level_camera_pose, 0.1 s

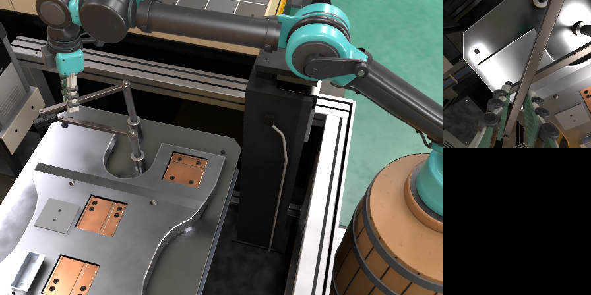R -351 815 744, -16 98 -9, 49 0 -87, 19. Camera 990, 0 80 60, 100 0 0
R412704436484598491549500413019

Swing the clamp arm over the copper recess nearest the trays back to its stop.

R412704437483598491547500412018
